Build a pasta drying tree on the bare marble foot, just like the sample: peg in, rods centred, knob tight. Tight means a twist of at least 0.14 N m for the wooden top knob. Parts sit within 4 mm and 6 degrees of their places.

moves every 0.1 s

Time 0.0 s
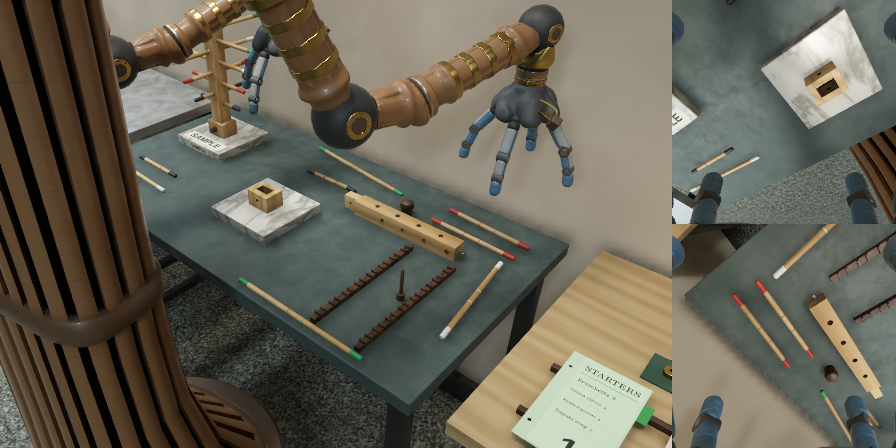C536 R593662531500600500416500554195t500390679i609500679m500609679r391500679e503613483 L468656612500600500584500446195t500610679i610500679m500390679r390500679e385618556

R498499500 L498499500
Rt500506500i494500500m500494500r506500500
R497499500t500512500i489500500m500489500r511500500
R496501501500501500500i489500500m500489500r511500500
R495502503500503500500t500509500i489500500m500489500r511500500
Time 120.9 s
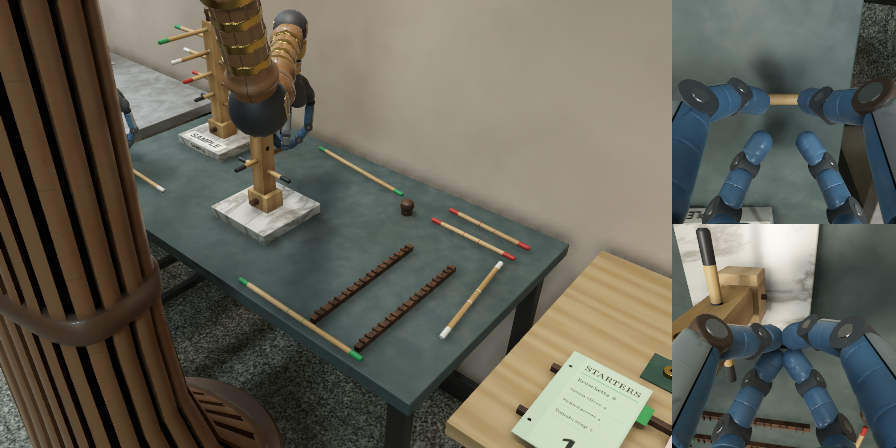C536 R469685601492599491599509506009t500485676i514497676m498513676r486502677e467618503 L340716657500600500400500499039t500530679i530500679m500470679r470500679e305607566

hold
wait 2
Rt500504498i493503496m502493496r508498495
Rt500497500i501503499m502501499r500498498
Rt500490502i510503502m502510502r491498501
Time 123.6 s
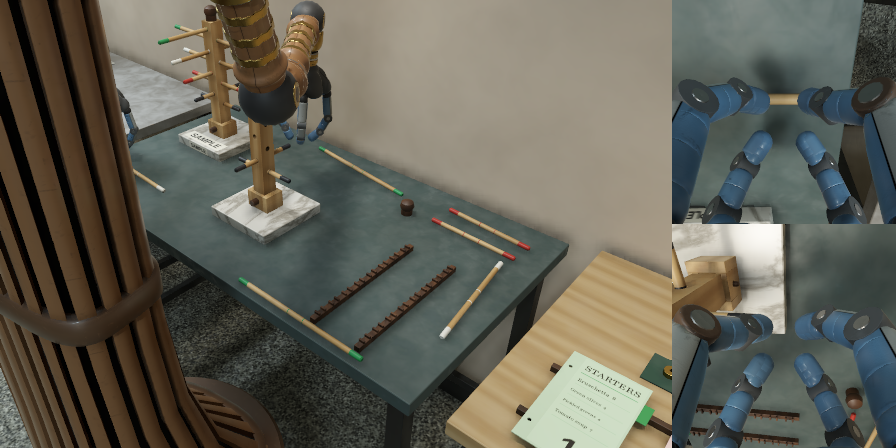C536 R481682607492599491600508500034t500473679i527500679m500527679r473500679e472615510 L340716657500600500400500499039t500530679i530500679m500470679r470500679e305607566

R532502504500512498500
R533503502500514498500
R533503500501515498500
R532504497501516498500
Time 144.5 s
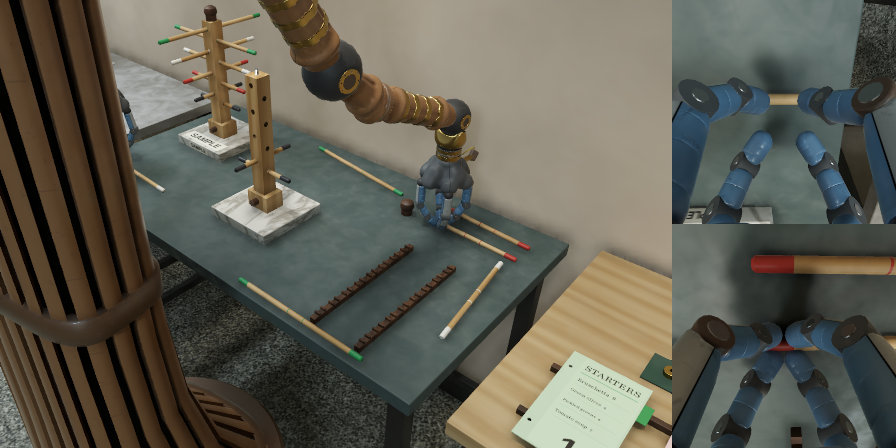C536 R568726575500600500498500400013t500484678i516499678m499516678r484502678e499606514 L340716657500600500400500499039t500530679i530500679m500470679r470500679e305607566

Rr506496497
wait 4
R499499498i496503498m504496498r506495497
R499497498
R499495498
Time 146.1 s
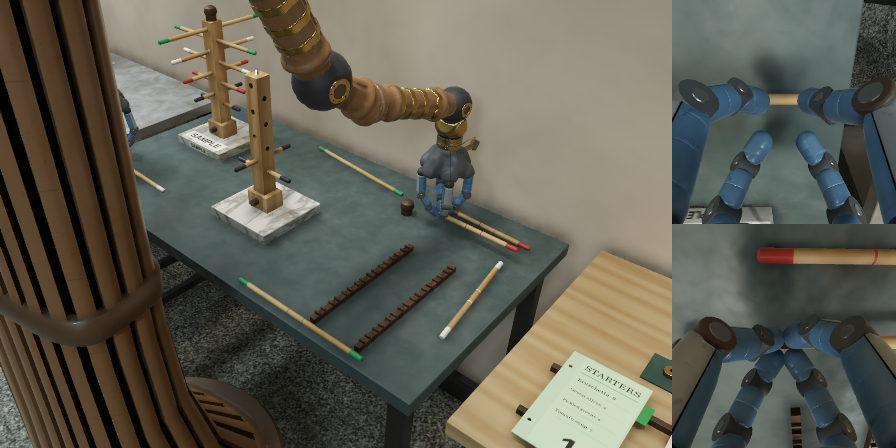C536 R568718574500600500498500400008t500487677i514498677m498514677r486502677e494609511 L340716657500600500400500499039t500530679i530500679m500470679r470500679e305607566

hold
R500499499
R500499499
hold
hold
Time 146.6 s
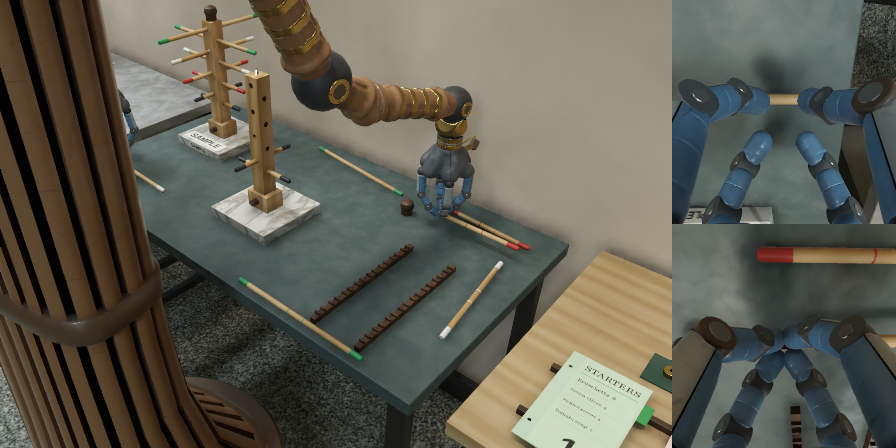C536 R568718574500600500498500400007t500487676i514498676m498514677r486502677e494609511 L340716657500600500400500499039t500530679i530500679m500470679r470500679e305607566

R499499498
R499498496500499500500
R497496494500497500500
R496495492500496500500
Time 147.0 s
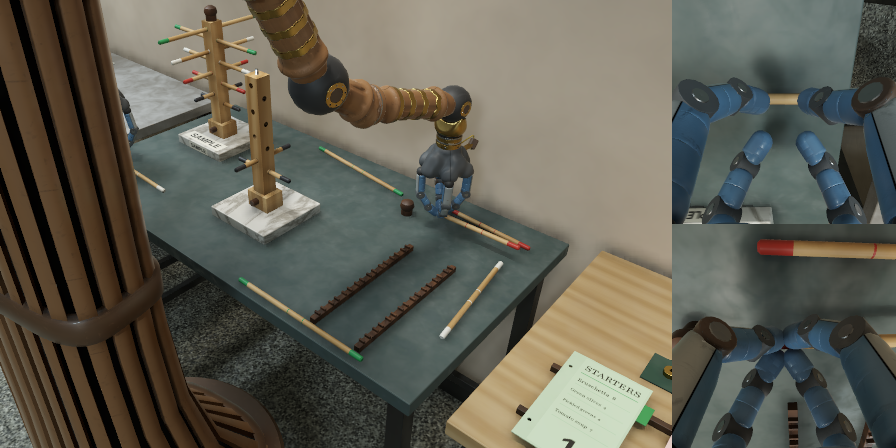C536 R567717573500600500501500400007t500487676i514498676m498514677r486502677e492610509 L340716657500600500400500499039t500530679i530500679m500470679r470500679e305607566

R494494490500494500500
R492492489501492500500
R492491488501490499500
R493491487500489499500
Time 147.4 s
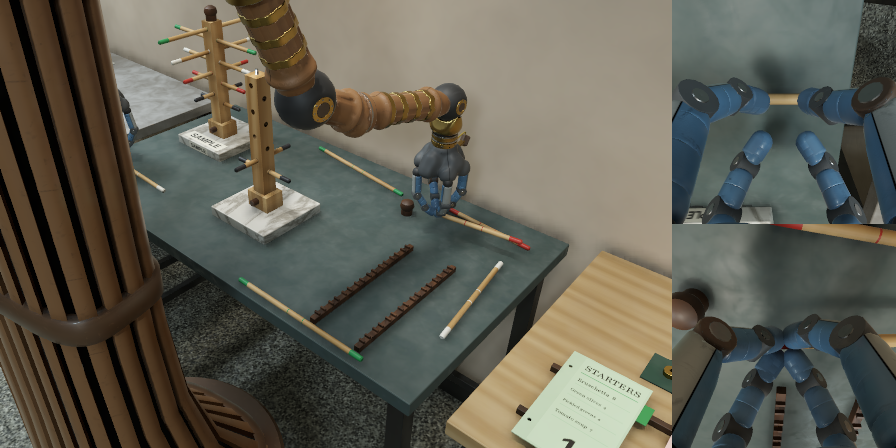C536 R563714568502600501514501401006t500487676i514498677m499513676r487502677e487614503 L340716657500600500400500499039t500530679i530500679m500470679r470500679e305607566

R493491487500488500500
R492491488501487500500
R492492488501486499500
R492493488500486499500
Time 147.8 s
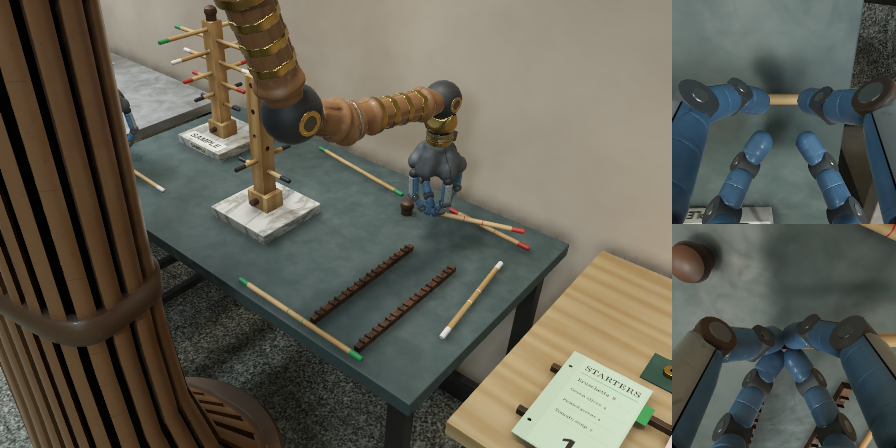C536 R560710564503600502534501406006t500487676i514498677m499513676r487502677e481618496 L340716657500600500400500499039t500530679i530500679m500470679r470500679e305607566

R492493488500486499500
R492492488500486499500
R492493488500486499500
R491493489501486499500
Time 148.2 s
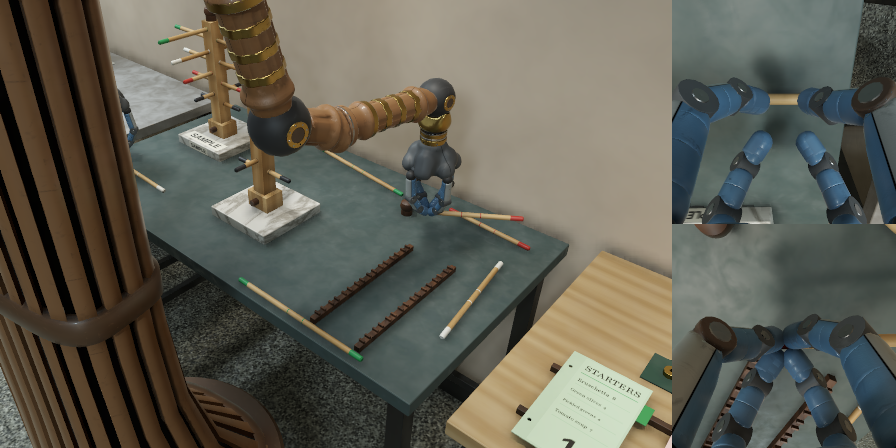C536 R556707559504600503554501416006t500487676i514498677m499513676r487502676e476620489 L340716657500600500400500499039t500530679i530500679m500470679r470500679e305607566

R491492489501486499500
R491492488500486499500
R491492489500486499500
R491493490500486499500
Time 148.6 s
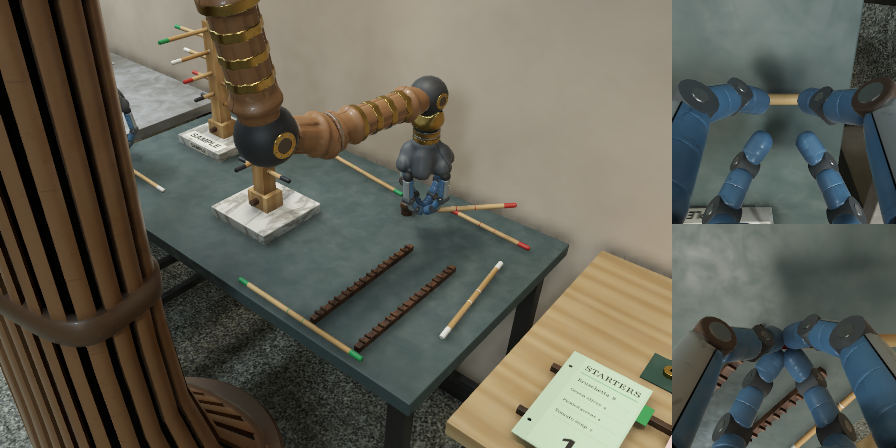C536 R552703555505600505571500429006t500487676i514498677m499513676r487502676e471622483 L340716657500600500400500499039t500530679i530500679m500470679r470500679e305607566

R492493491500486499500
R492492492500486499500
R492492492500487499500
R492493492500487499500
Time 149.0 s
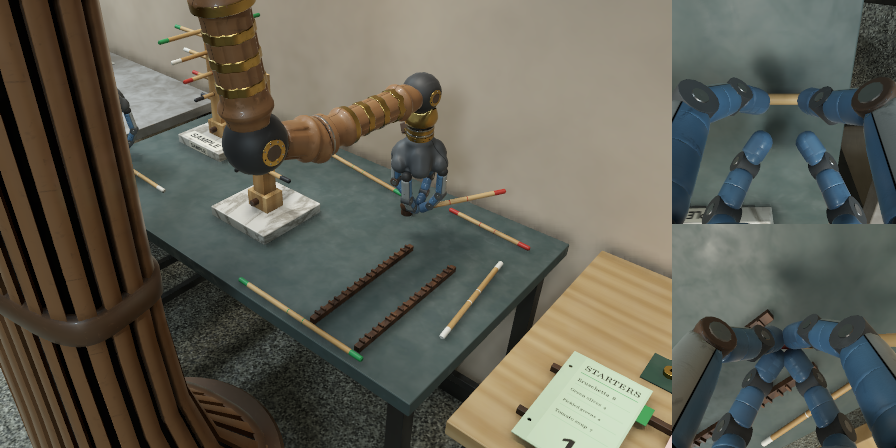C536 R548700552506600506584498446006t500487676i514497677m499513676r487502676e467623478 L340716657500600500400500499039t500530679i530500679m500470679r470500679e305607566

R492493491500486498500
R491493490500486498500
R491493491500486499500
R491494492499486499500
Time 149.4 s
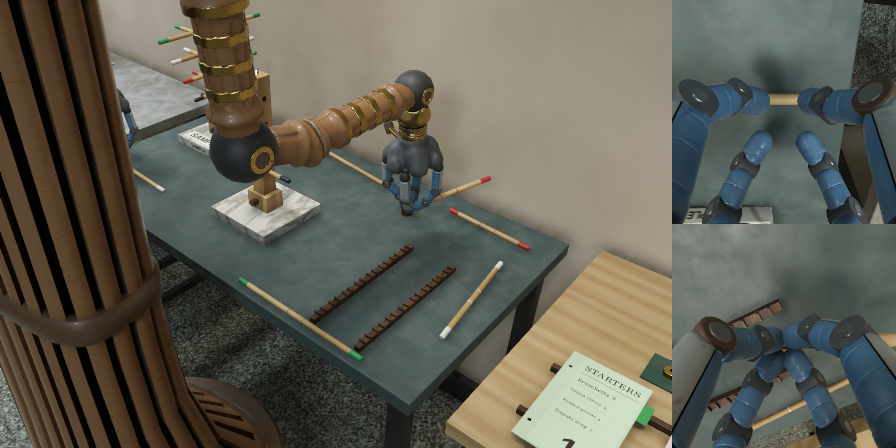C536 R544697548507599508594496465006t500487676i514497677m499513676r487502676e463624473 L340716657500600500400500499039t500530679i530500679m500470679r470500679e305607566

R492494493499486498500
R491494493500486498500
R491493494500486498500
R490494494500486498500
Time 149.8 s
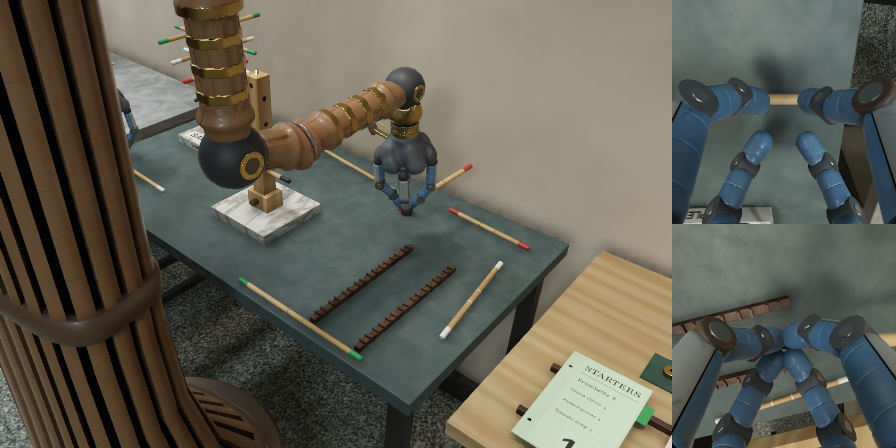C536 R540694546509599509599492486006t500487676i514497677m499513676r487502677e459624469 L340716657500600500400500499039t500530679i530500679m500470679r470500679e305607566

R490495494500487498500
R490495495500487498500
R491495495499486498500
R492494494499486498500
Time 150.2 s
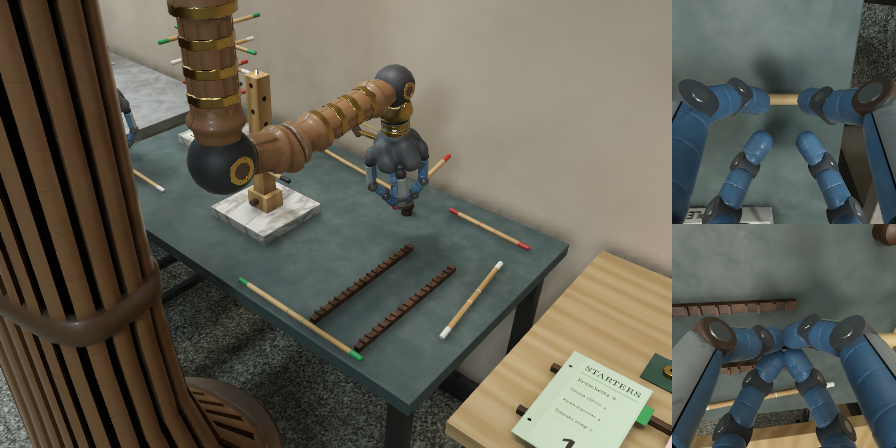C536 R536692544510599510599489507006t500487676i514497677m498513676r487502677e455624464 L340716657500600500400500499039t500530679i530500679m500470679r470500679e305607566

R491495493500486498500
R491494494500486498500
R491494494499486498500
R491494495499486498500
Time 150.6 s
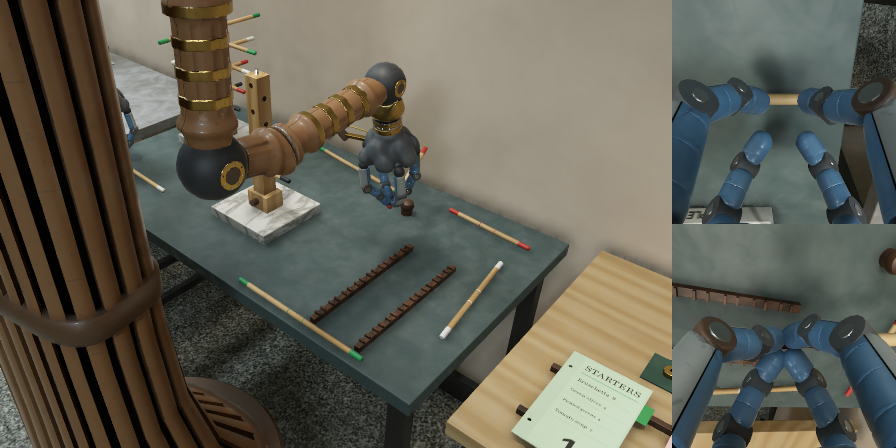C536 R532689542511599511595486529006t500487676i514497677m498513676r487502677e452624459 L340716657500600500400500499039t500530679i530500679m500470679r470500679e305607566

R491494496499487498500
R490495496500487498500
R490495496500486498500
R490495496499486498500
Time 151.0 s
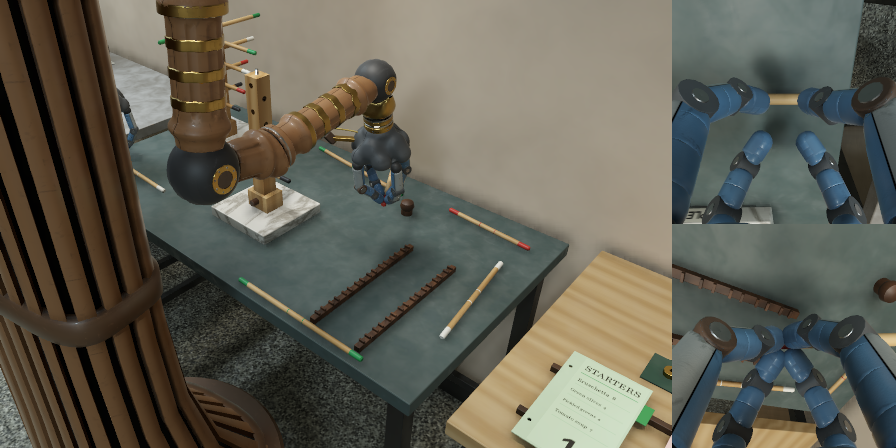C536 R527687541512598513586483548006t500487676i514497677m498513677r487503677e450623455 L340716657500600500400500499039t500530679i530500679m500470679r470500679e305607566

R490496497499486498500
R490496497499486497500
R490495497499487497500
R489494497500487498500
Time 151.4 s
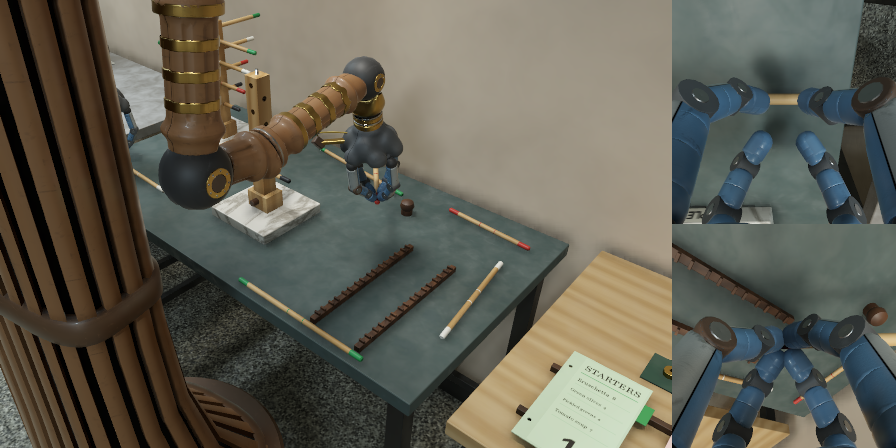C536 R523685540514598514573481565007t500487676i514497677m498514677r486503677e448622451 L340716657500600500400500499039t500530679i530500679m500470679r470500679e305607566

R490495497500486498500
R490496497499486497500
R490496498499486497500
R490496500499487498500
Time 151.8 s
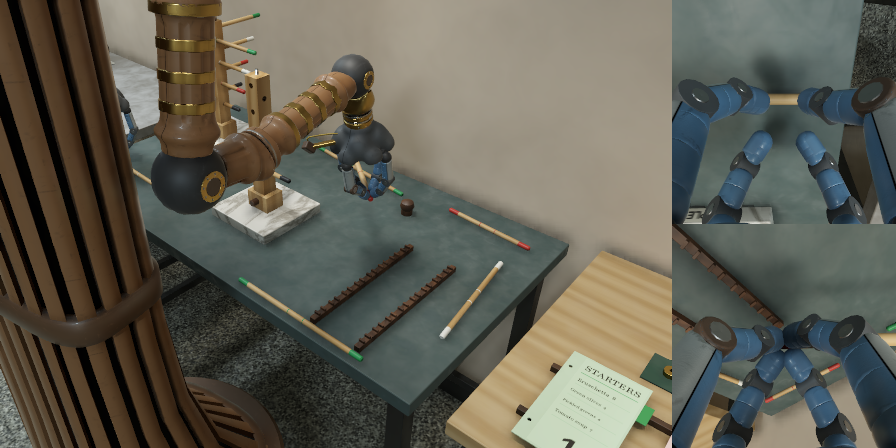C536 R518683540515598515557479580007t500487676i514497677m498514677r486503677e446621446 L340716657500600500400500499039t500530679i530500679m500470679r470500679e305607566

R490496500499487498500
R490496499499486497500
R490496499499486497500
R489496500499487497500
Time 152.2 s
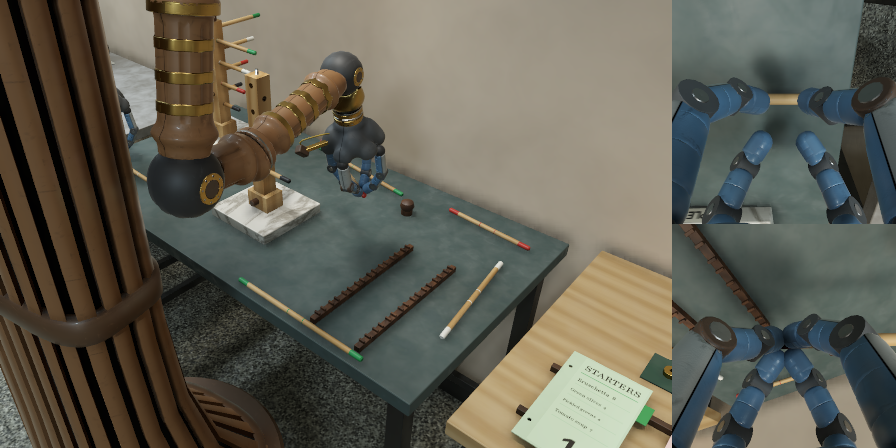C536 R514681540516597516538479590007t500487676i514497677m498514677r486503677e446620442 L340716657500600500400500499039t500530679i530500679m500470679r470500679e305607566

R488497500499487497500
R488497501499486497500
R488496502499486497500
R488496501499487497500
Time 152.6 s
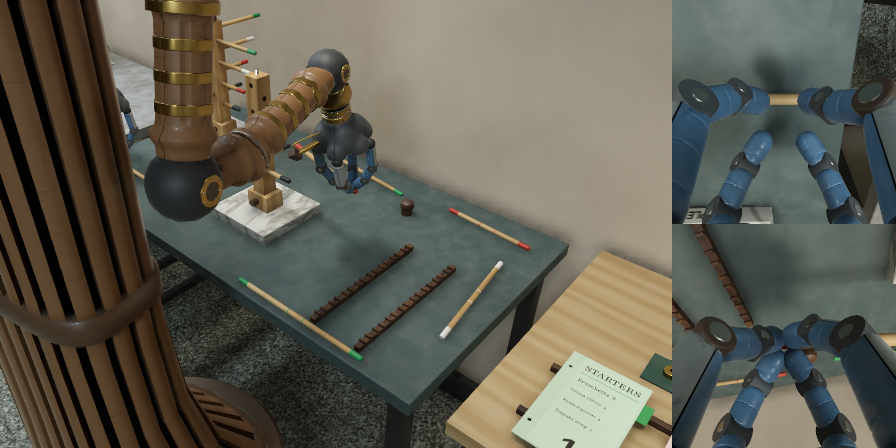C536 R508679542517597518517479596007t500487676i514497677m498514677r486503677e446619438 L340716657500600500400500499039t500530679i530500679m500470679r470500679e305607566

R488497501499488497500
R489497502499489498500
R490498501499491498500
R491498500499494499500
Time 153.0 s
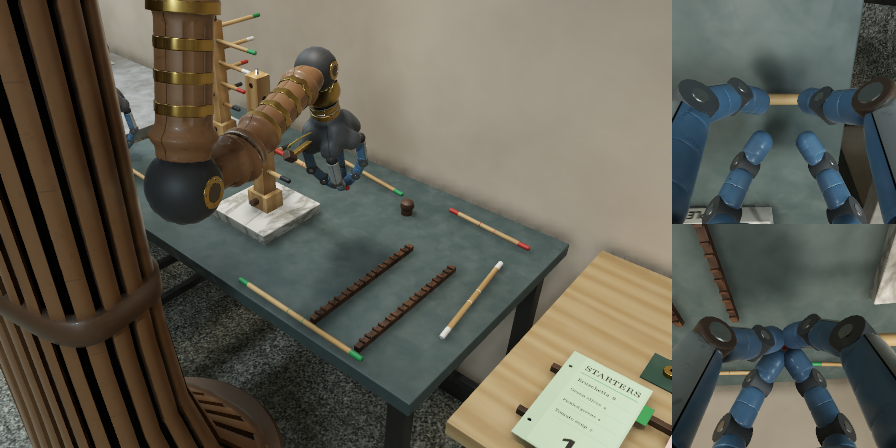C536 R503679543518597519502481598007t500487676i514497677m498514677r486503677e447619436 L340716657500600500400500499039t500530679i530500679m500470679r470500679e305607566

R494498500500496499500
R496499499500497499500
hold
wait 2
R500499499
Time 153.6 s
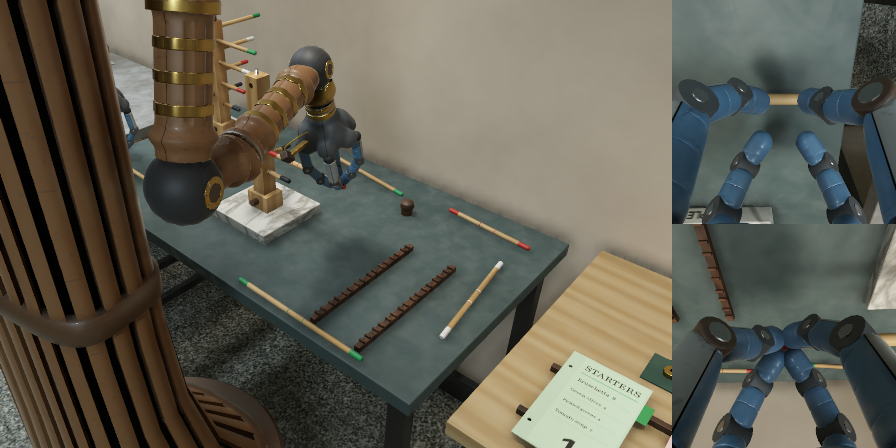C536 R502678543518597519498481598007t500487676i514497677m498514677r486503677e447618435 L340716657500600500400500499039t500530679i530500679m500470679r470500679e305607566

hold
R500499500
R499498501
R499498501
R499498502
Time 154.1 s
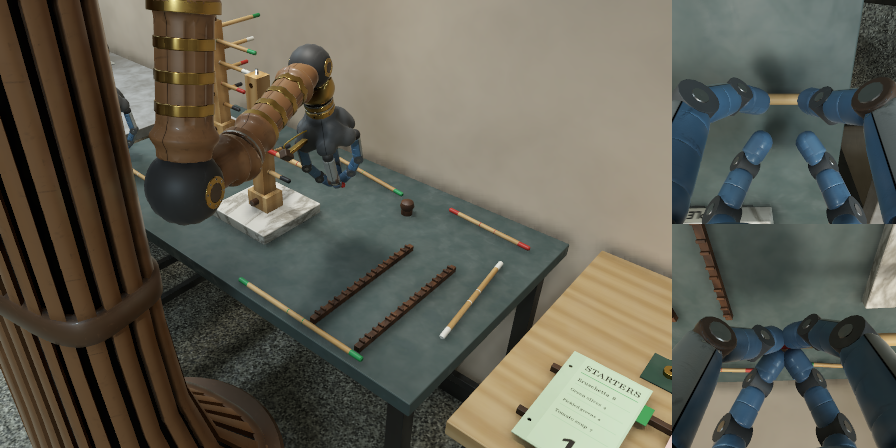C536 R501678544518597519498481598007t500487676i514497677m498514677r486503677e447619435 L340716657500600500400500499039t500530679i530500679m500470679r470500679e305607566

R499499502500501500500
R500499501
R501498500
R501498500
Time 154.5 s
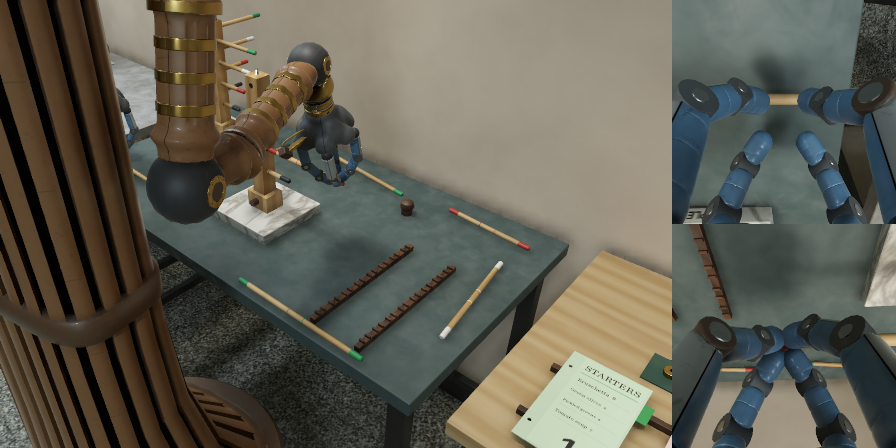C536 R501677545518597518499481598007t500487676i514497677m498514677r486503677e447619436 L340716657500600500400500499039t500530679i530500679m500470679r470500679e305607566

hold
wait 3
R500499499
R499499500
R498500501
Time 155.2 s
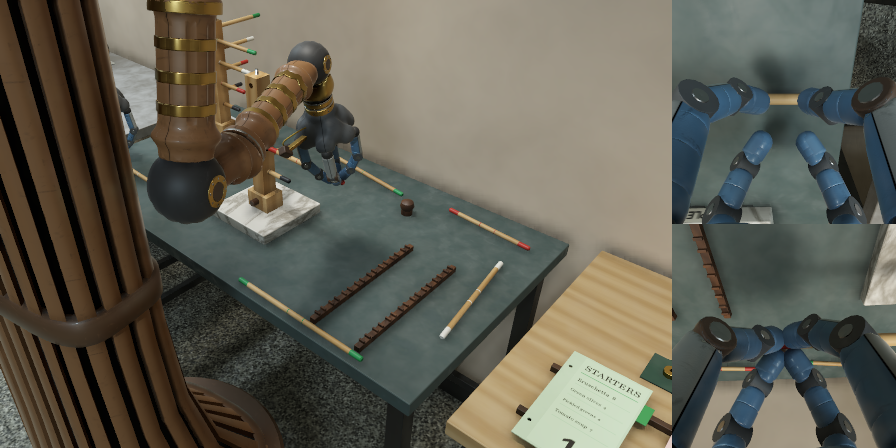C536 R501677545518597519499481598007t500487676i514497677m498514677r486503677e448619437 L340716657500600500400500499039t500530679i530500679m500470679r470500679e305607566

R498500500500499500500
R498500500
R498500501
R498500502
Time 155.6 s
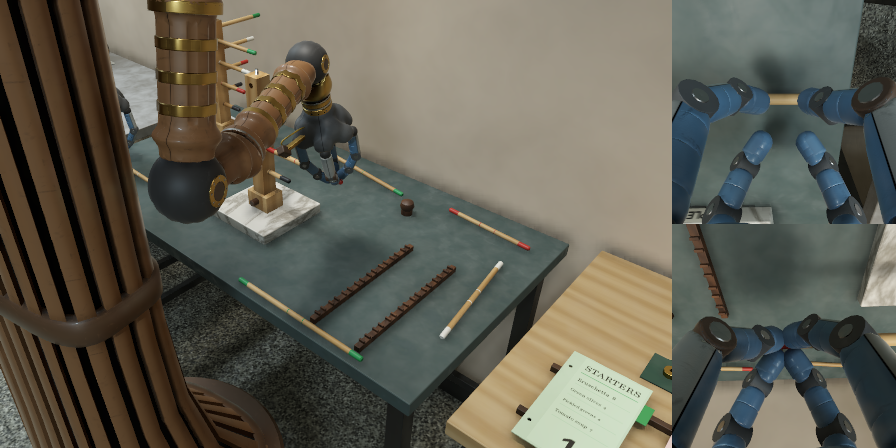C536 R500677546518597518498482598007t500487676i514497677m498514677r486503677e448619437 L340716657500600500400500499039t500530679i530500679m500470679r470500679e305607566

R497500502
R496500502
R496500501
R496499501
